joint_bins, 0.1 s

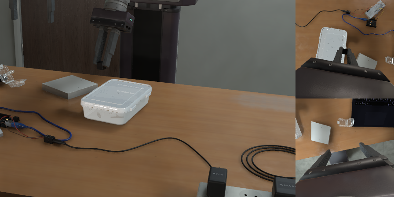R joints 9 40 90 0 50 -9, 479 -255 199, 0 0 -100, 0 -100 0, 110. L joints -16 62 68 -3 22 5, 642 22 129, 45 -11 -89, -25 -97 0, 19. Torso joints 680. Camera 1874 394 521, -92 -18 -36, -20 98 4

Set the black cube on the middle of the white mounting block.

128 128 128 128 128 128 255 126 125 136 148 123 98 0 128
